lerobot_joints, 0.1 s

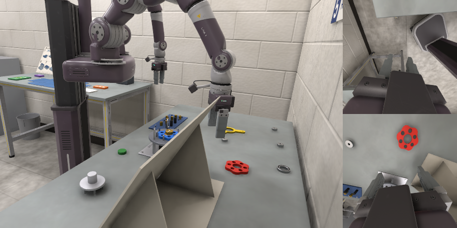R joints 31 43 25 79 0 33 -30, 440 -420 129, 0 0 -100, -2 -100 0, 94. L joints 31 9 49 110 -1 11 -75, 288 324 145, -1 0 -100, -70 -72 1, 40. Torso joints 795. Base. Camera 202 -1127 409, 11 94 -31, 99 -10 4
{"right_j1.pos": 31.3, "right_j2.pos": 43.0, "right_j3.pos": 25.0, "right_j4.pos": 79.2, "right_j5.pos": -0.1, "right_j6.pos": 33.0, "right_j7.pos": -29.9, "right_grip.pos": 100, "left_j1.pos": 30.8, "left_j2.pos": 9.4, "left_j3.pos": 49.3, "left_j4.pos": 110.2, "left_j5.pos": -0.6, "left_j6.pos": 11.5, "left_j7.pos": -74.5, "left_grip.pos": 42, "t1.pos": 795.1, "forward.pos": 0.0, "left.pos": 0.0, "turn_left.pos": 0.0}

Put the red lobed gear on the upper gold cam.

{"right_j1.pos": 31.4, "right_j2.pos": 56.6, "right_j3.pos": 19.6, "right_j4.pos": 64.8, "right_j5.pos": 0.0, "right_j6.pos": 38.5, "right_j7.pos": -11.7, "right_grip.pos": 100, "left_j1.pos": 30.8, "left_j2.pos": 9.3, "left_j3.pos": 49.3, "left_j4.pos": 110.2, "left_j5.pos": -0.8, "left_j6.pos": 11.5, "left_j7.pos": -74.4, "left_grip.pos": 42, "t1.pos": 795.1, "forward.pos": 0.0, "left.pos": 0.0, "turn_left.pos": 0.0}
